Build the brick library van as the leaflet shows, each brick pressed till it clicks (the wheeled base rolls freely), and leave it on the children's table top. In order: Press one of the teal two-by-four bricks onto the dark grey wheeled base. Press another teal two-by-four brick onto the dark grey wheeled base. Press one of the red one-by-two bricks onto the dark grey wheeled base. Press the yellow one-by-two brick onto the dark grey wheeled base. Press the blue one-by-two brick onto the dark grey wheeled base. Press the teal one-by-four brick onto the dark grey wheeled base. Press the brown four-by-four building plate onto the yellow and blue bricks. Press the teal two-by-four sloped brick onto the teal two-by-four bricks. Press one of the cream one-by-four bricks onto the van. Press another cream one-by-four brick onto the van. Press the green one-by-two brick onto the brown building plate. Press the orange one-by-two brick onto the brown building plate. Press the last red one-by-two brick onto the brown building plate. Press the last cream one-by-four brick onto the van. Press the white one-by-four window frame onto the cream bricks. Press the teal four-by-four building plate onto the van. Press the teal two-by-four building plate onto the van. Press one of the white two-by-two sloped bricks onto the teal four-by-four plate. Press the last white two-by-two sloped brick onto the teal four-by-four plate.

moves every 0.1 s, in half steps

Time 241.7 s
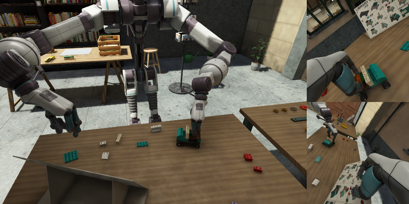C531 R427601371500600500597500474026t522526653i522590655m509554592e355552475 L556659439500600500514500599012t522464652i523419654m509444579e624588560

L502504502
hold
hold
hold
L502506502
L502508502
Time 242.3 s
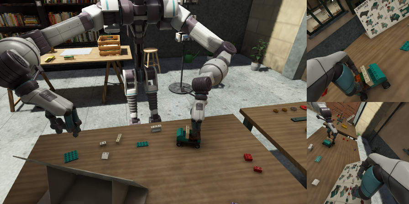C531 R427601371500600500597500474026t522526653i522590655m509554592e355552475 L556659439500600500514500599012t522464652i523419654m509444579e624588560

L502510502
L502512502
hold
L500510502
hold
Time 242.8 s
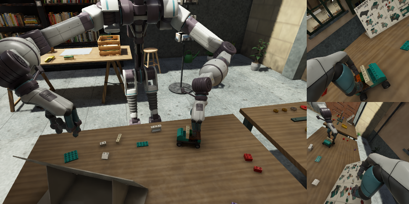C531 R427601371500600500597500474026t522526653i522590655m509554592e355552475 L556660439500600499514501599012t522464652i523419654m509444579e624588561

hold
L502510502
hold
hold
hold
L502506502t504475492i504525492
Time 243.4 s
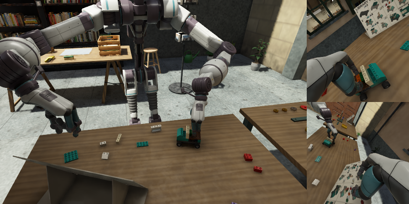C531 R427601371500600500597500474026t522526653i522590655m509554592e355552475 L556660439500600499514501599012t522464652i523419654m509444579e624588560

L500504502t502489497i502511497
L500502502t500501500i500501500
L500500502i500499500
Lt500501500
L502496500
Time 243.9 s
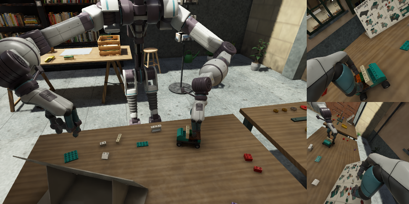C531 R427601370500600500597500474026t522526653i522590655m509554592e355552475 L556660440500600500514500599015t522466652i523416654m509444579e624588561

L504480500t500501500i500500499
L509464495500496500500t500506500i499496500m500500501e510480497
L537464473500480500500t500510500i499491500m500501506
L571478450500462500500t500508501i499493501m500502509
L596496435502446500500m500502509
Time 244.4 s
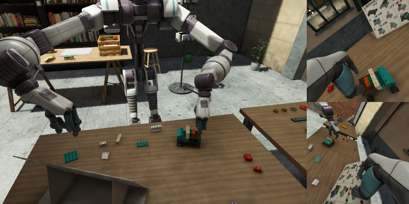C531 R427601371500600500597500474026t522526653i522590655m509554592e355552475 L563654435500600500501500600027t522474652i522409654m509445584e624586559

L607502426500440500500m499500507
L610504422500438498500m499500505e472512455
L610502420500438498500e467508445
L606496419498438498500m500500502e462506436
L604496421498438498500e456506432
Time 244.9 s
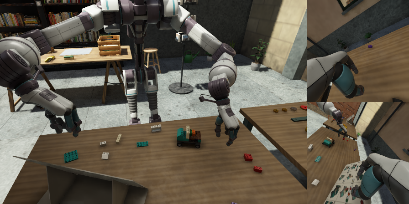C531 R427601370500600500597500474026t522526653i522590655m509554592e355552475 L590653416498600500451499587028t521475653i522408655m508446592e617588548

L604496423498436496500e449502423
L604498423500436496500e442496412
L603498425500438496500e436486406
L601506431500440496500e429480401
L586530442498450496500e424480407
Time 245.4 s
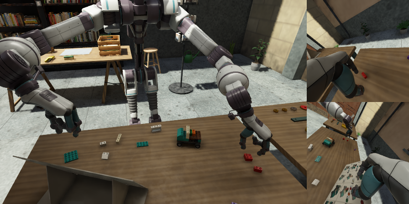C531 R427601370500600500597500474026t522526653i522590655m509554592e355552475 L613653399498600501416498554028t521475653i522408655m508446592e603586526

L562556456498464496500
L534566477498480496500
L509552493
L500530502498498496500
hold
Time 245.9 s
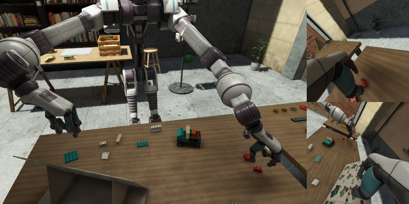C531 R427602370500600500597500474026t522526653i522590655m509554592e356552475 L624665391499600500406499534028t521475653i522408655m508446592e590585514

hold
hold
hold
hold
hold
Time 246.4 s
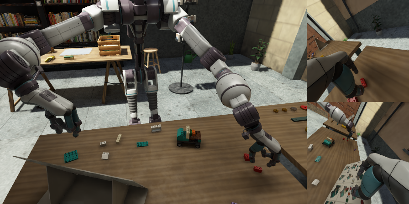C531 R427601370500600500597500474026t522526653i522590655m509554592e356552475 L624665391500600500406500534028t521475653i522408655m508446592e590585514

hold
L500500500
hold
hold
L500512500
L500524502
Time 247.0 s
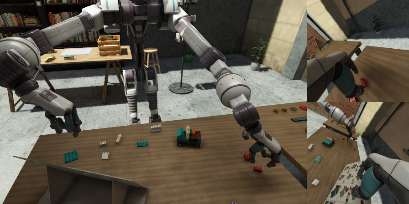C531 R427601370500600500597500474026t522526653i522590655m509554592e356552475 L624667391500600500406500534028t521475653i522408655m508446592e590585514

L500534504
L500534502
L500530500
L496526498
L498516498
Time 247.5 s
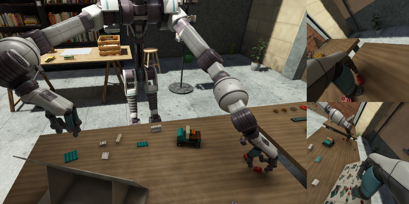C531 R427601370500600500597500474026t522526653i522590655m509554592e356552475 L624674392500600500406500534028t521475653i522408655m508446592e586587512

hold
hold
Lt500498500i500502500
Lt500495500i501505500
Lt500492500i501509500
Lt500490500i501511500
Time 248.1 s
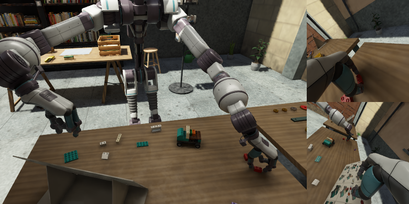C531 R427601370500600500597500474026t522526653i522590655m509554592e356552475 L624674392500600500406500534019t522469653i523415655m508446592e585587512

Lt500497499i500504499
Lt501486497i502514497m500500497
Lt502475492i504524492m500501496
Lt503468489i505531489m500500496
Lm500500496
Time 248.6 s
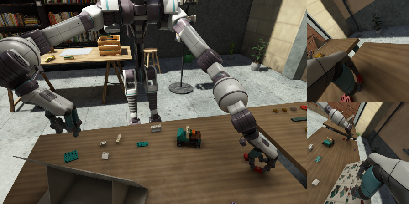C531 R427601370500600500597500474026t522526653i522590655m509554592e356552475 L624674392500600500406500534011t521465652i523419654m508446589e585587512

Lt504469489i506531488m500500496
Lm500500496
Li505530489m500500496
Lt505471491m500500496
Lt507473491i500528489m500500496
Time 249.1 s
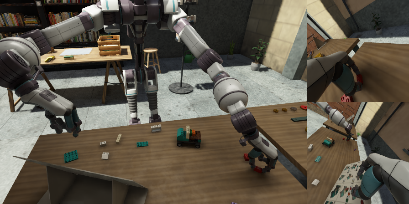C531 R427601370500600500597500474026t522526653i522590655m509554592e356552475 L624674392500600500406500534011t519464652i527419655m509446582e585587512

L498490500500502500500t507474492i501526490m500499497
L494472499t507476492i501525491
L481462508500510500500t505476493i501524492m500498498
L459466528502524500500t505477493i502523492e566516564
L439476547502538500500t503477493e580524586
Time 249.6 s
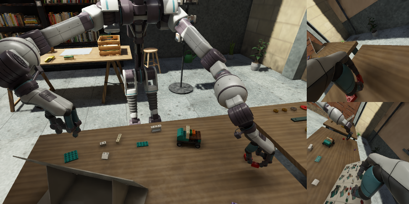C531 R426602370500600500597500474026t522526653i522590655m509554592e356552475 L618668395501600500410501544013t523465653i523419654m509444578e592589518

L424476559500550500500i504522493e585522600
L409468570500558502500t503475492i504524492e585514604
L400466579502564502500e581502604
L396468587504568504500t503474491i504526491e576492595
L394466585502568504500e566484586
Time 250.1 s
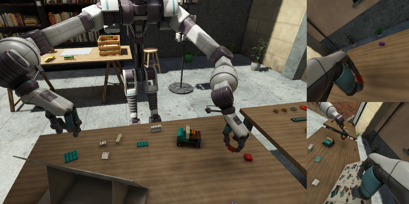C531 R427601371500600500597500474026t522526653i522590655m509554592e355552475 L595660413502600500445501583013t523465653i523419654m509444578e613591543

L390466584502568504500e557476574
L390466582502566504500e549472561
L394466581504566504500
L401466575504564504500
L407470570502560504500
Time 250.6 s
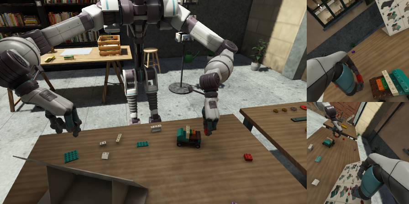C531 R427601371500600500597500474026t522526653i522590655m509554592e356552475 L569651433502600500497500600013t523464652i523419654m509444578e625585558

L429482552502544504500
L455500532502528502500
L477516514502514502500
L491524505502506502500
L498520500
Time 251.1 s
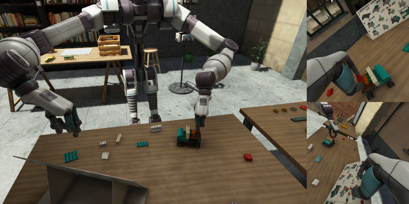C531 R427601370500600500597500474026t522526653i522590655m509554592e356552475 L560653439501600500516500599013t523464652i523419654m509444578e627584561

hold
Lt502473492
hold
hold
Lt502475492i504525492
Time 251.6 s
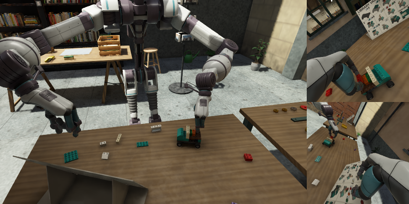C531 R427601371500600500597500474026t522526653i522590655m509554592e356552475 L560653439500600500516500599013t522465653i523419654m509444578e626584561

hold
Lt502477493i503523493
hold
Lt502479494i503522493
Li503521493
Lt502480494
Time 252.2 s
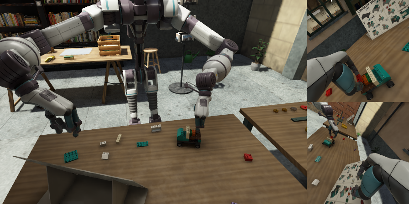C531 R427601370500600500597500474026t522526653i522590655m509554592e356552475 L560653439500600500516500599013t522465653i523419655m509444578e626584561

hold
L500502500
L504508498498498500500t502478493i503522493
L506514497
L504518496
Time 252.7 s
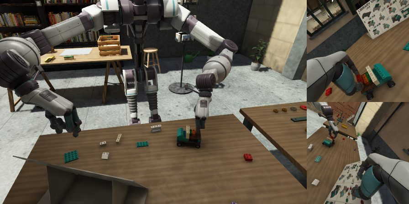C531 R427601371500600500597500474026t522526653i522590655m509554592e356552475 L561655439500600499515501599013t522465653i523419654m509444578e626585561

L502516496500498500500e498502496
L500516496t502477493i504523492
L500512498
L498508500
L498504502
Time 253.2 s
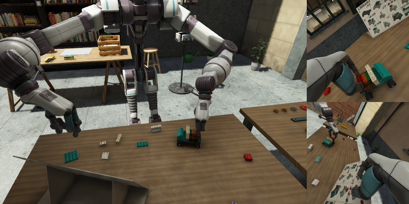C531 R427601370500600500597500474026t522526653i522590655m509554592e355552475 L561658438500600499514501599013t522465653i523419654m509444578e625586561

hold
L500502502
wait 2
L500504500
hold
L500506502
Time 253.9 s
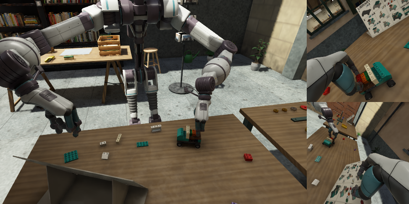C531 R427601370500600500597500474026t522526653i522590655m509554592e355552475 L561659438500600499514501599013t522465653i523419654m509444578e625586561

L500502504
L499502506
Lt502476492i504524492
L500500500
L500500496
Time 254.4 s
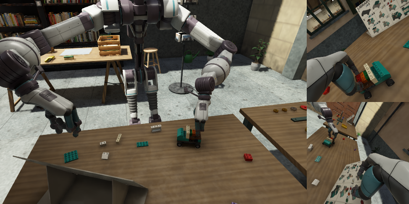C531 R427601370500600500597500474026t522526653i522590655m509554592e355552475 L561659439500600499514501599013t522465653i523419654m509444578e625586562

hold
L500500500
hold
hold
hold
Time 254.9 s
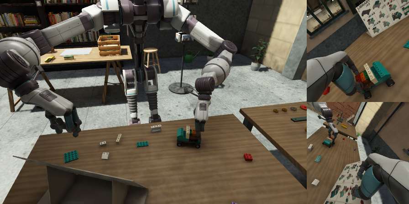C531 R427601370500600500597500474026t522526653i522590655m509554592e355552475 L561659439500600499514501599013t522464653i523419654m509444578e625586561

L500504500
L500508502
L500510500
L502512500
L500514500
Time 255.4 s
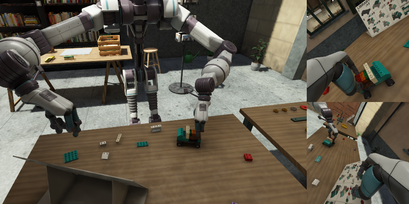C531 R427601371500600500597500474026t522526653i522590655m509554592e356552475 L561660439500600499514501599013t522465653i524419654m509444578e625587561

L500512500t503475492i504525491
L500512500
L502512500500500500500
Lt503473491i504526491
Li504527491
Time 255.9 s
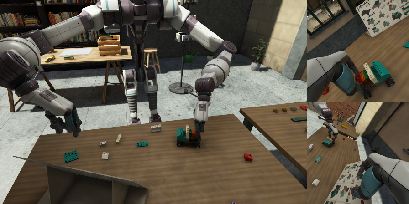C531 R427602371500600500597500474026t522526653i522590655m509554592e356552475 L560660439500600499514501599013t522465653i523419654m509444578e625587562

Lt503472491
hold
hold
L502508498t503474491i504525491
L502506498
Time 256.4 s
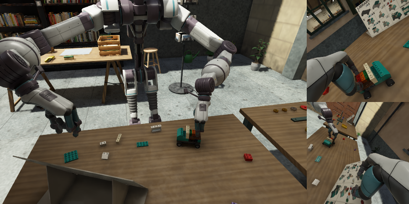C531 R427601371500600500597500474026t522526653i522590655m509554592e356552475 L560660439500600499514501599013t522465653i523419654m509444578e625587562

L502502498t503475492i504524492
L502500498t502481495i503519495
L502498498t501493499i501506499
Lt500501500i500499500
hold
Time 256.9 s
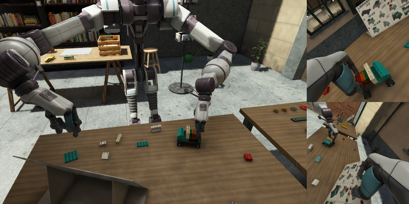C531 R427601370500600500597500474026t522526653i522590655m509554592e355552475 L561660439500600499514501599015t522466653i523418655m509444578e625587562

hold
Lt500500499i500500499
Lt500502500i499498500
hold
Li500498500
L498496502t500502500m500501505
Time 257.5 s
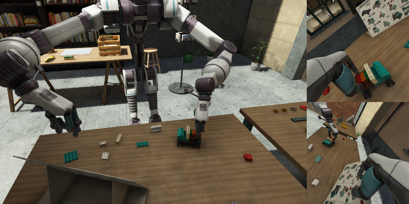C531 R427601370500600500597500474026t522526653i522590655m509554592e355552475 L561660438500600499514501599019t521469653i523415654m509444578e625587562

L498492502t500499500i500501500m500502515
L498492500t500496500i500503500
hold
Lt500496500i500503500
Lt500501500i500503500
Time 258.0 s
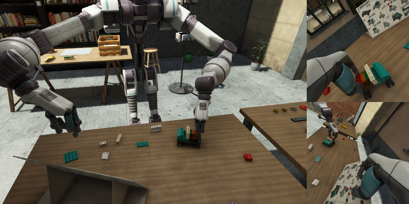C531 R427601370500600500597500474026t522526653i522590655m509554592e355552475 L560659439500600499514501599014t522466653i523417654m509446593e625586561

Li500499500
Lt501489498i502510498m500500498
Lt502476493i503522493m500501496
Lt503469489i505529489
L500504500t502475492i504523492m500500496
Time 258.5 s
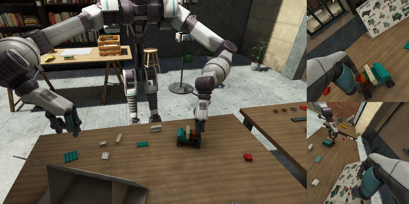C531 R427601371500600500597500474026t522526653i522590655m509554592e356552475 L560658438500600499514501599005t522461652i524425653m509446590e625586561

L500514502t502482495i503515496m500500496
L500526502t501490498i501508498m500500496
L502530502t501490497i501509497m500500496
Lt501491497i501507497m500500496
Lt501497499i500501499m500500496
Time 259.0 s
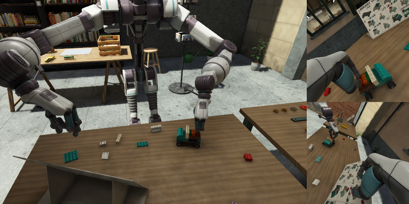C531 R426601371500600500597500474026t522526653i522590655m509554592e356552475 L560657438500600498514502599000t522453650i525431651m509446583e625586561

Lt500501501i499498501m500500496
Lt500504502i499495502m500499497
Lt500505502
Lt500506502i499494502m500498499
Lt500507502i499492502m500499501
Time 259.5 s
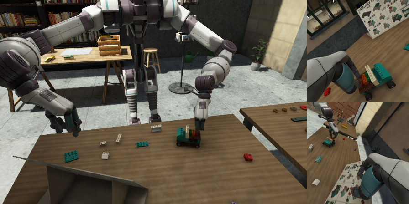C531 R426602371500600500597500474026t522526653i522590655m509554592e356552475 L560657438500600498514502599000t522454650i525430651m509444579e625586561

Lt500508502m500500502
Lt500507502m500501503
Lt501504502i500501500
Lt501499500i501508498m500499500
Lt502495499i502512497m500499499
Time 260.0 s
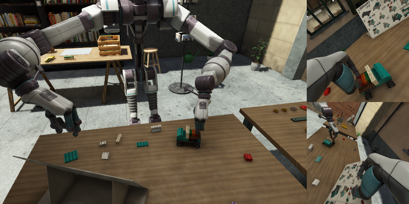C531 R426601371500600500597500474026t522526653i522590655m509554592e356552475 L560657439500600499514501599000t521453650i524425653m509445582e625586561

L502520502t502499500i501506498m500500501
L504506502t501509503i499495501m500500502
L504500502t500518504i498485502m500501505
L502496500t499521504i497483502m500501510
L498496502t499520502
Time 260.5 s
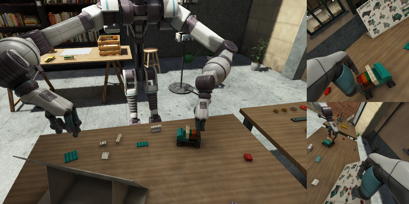C531 R427601370500600500597500474026t522526653i522590655m509554592e355552475 L560657438500600499514501599021t521470653i522412654m509446589e626586561

L498494500t500502500i500501500m500500506
L498486502t501500500i500501500
L498472500t501501500i500497500
L468464501t500507500i499492500e499490486
L423472505t500510500i499490500e483508470
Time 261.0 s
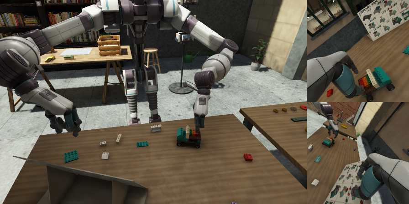C531 R427601370500600500597500474026t522526653i522590655m509554592e355552475 L557650439500600499514501599030t521477653i522407655m509446593e626584561

L385486507t500511500i500490500e462532456
L369500508t500511500i500489500e448546449
L365504508502498500500t500510500i500491500e439550444
L367506506t500506500e433548444
L367504506e427546443
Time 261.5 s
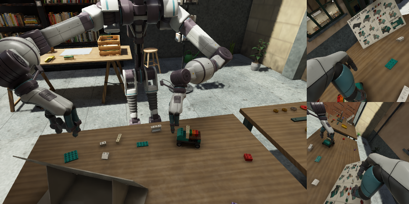C531 R427601370500600500597500474026t522526653i522590655m509554592e355552475 L524649440500600499513501599051t521491653i521393655m509446593e614594548

L365504506i500499500e421546440
L365502510e417544442
L366502512500498500500e413542446
L369498508e409536445
L369500508e404532447
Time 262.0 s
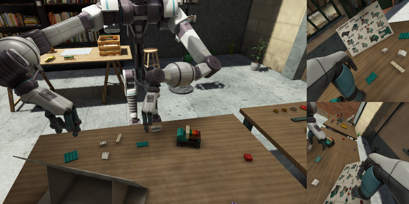C531 R427601370500600500597500474026t522526653i522590655m509554592e355551475 L491649442500600500512501599052t521491653i521393655m509446593e593604534

L369502508e400530449
L367502510500498498500e394528452
L369508508e391526458
L371516510e393526464
L393544504500500500500e409526482
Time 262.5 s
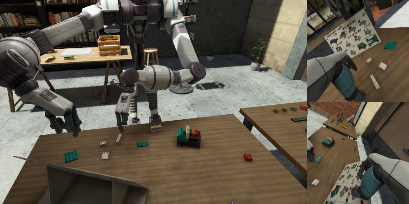C531 R427601370500600500597500474026t522526653i522590655m509554592e356552475 L458651444500600500511500599052t521491653i521393655m509446593e567611523

L422576501e430528500
L458582496e459524512
L484566499e483518514
L500538498
hold
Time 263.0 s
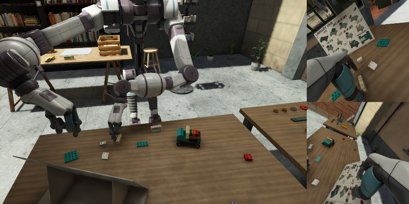C531 R427601370500600500597500474026t522526653i522590655m509554592e355552475 L450666444501600500511500599052t521491653i521393655m509446593e556616523

hold
hold
hold
hold
hold
L502512500
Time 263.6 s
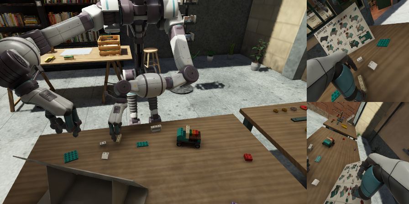C531 R427601370500600500597500474026t522526653i522590655m509554592e355552475 L450666444500600500511500599052t521491653i521393655m509446593e556616524

L502522500
L502532500
L502532500
L502532500
L500528500
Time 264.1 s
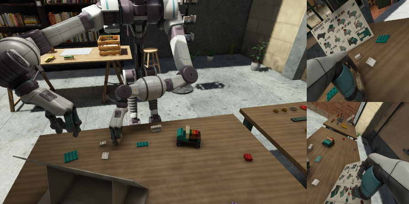C531 R427601370500600500597500474026t522526653i522590655m509554592e355552475 L451674444500600500511500599052t521491653i521393655m509446593e556618526

L500516500
hold
hold
Lt500498500i500502500
Lt500494500i500506500
Lt500491500i500509500
